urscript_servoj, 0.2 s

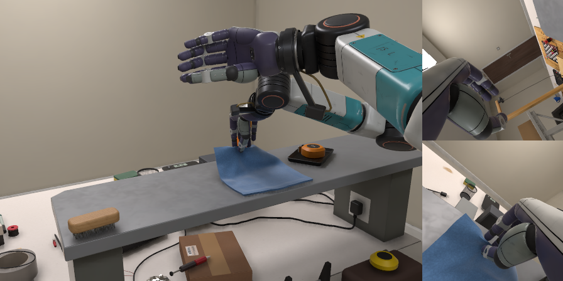R joints 77 26 -52 64 15 -97 66, 719 -305 71, 11 -16 -98, 63 -76 19, 2, tips 15 39 123, 21 60 122, 3 51 125, -12 48 120, -28 53 107. L joints 107 33 -85 95 29 -62 -12, 699 108 311, 83 54 -15, -54 84 0, 30, tips 15 -25 122, 21 -70 123, 4 -70 123, -12 -71 120, -28 -72 108. Torso joints 475. Camera 486 720 409, 27 -91 -30, -96 -28 -1
servoj([1.3500, 0.4498, -0.9084, 1.1135, 0.2692, -1.6915, 1.1594]) # right
rq_move(250) # right
set_thumb([0.015, 0.039, 0.123]) # right
set_index([0.021, 0.060, 0.122]) # right
set_middle([0.003, 0.051, 0.125]) # right
set_ring([-0.012, 0.048, 0.120]) # right
set_little([-0.028, 0.053, 0.107]) # right
servoj([1.8724, 0.5796, -1.4894, 1.6588, 0.5075, -1.0832, -0.2100]) # left
rq_move(172) # left
set_thumb([0.015, -0.025, 0.122]) # left
set_index([0.021, -0.070, 0.123]) # left
set_middle([0.004, -0.070, 0.123]) # left
set_ring([-0.012, -0.071, 0.120]) # left
set_little([-0.028, -0.072, 0.108]) # left
set_torso([0.475])

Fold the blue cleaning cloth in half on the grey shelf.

servoj([1.3106, 0.4787, -0.9635, 1.2942, 0.1614, -1.7563, 1.2442]) # right
rq_move(255) # right
set_thumb([0.016, 0.054, 0.117]) # right
set_index([0.020, 0.060, 0.122]) # right
set_middle([0.004, 0.044, 0.121]) # right
set_ring([-0.012, 0.051, 0.120]) # right
set_little([-0.028, 0.052, 0.107]) # right
set_thumb([0.015, -0.024, 0.122]) # left
set_index([0.021, -0.069, 0.123]) # left
